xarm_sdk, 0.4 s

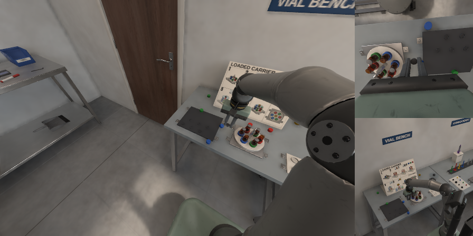R 469 165 106, 0 0 -100, 1 100 0, 17. Base. Camera 2 190 557, 60 35 -72, 50 -86 0
arm.set_servo_cartesian([468.9, 164.9, 105.9, 179.9, 0.0, 179.3])
arm.set_gripper_position(134)
base.move(0.0, 0.0, 0.0)

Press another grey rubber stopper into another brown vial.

arm.set_servo_cartesian([472.6, 81.7, 109.8, 180.1, 0.0, 179.3])
arm.set_gripper_position(76)
base.move(0.0, -0.2, 0.0)
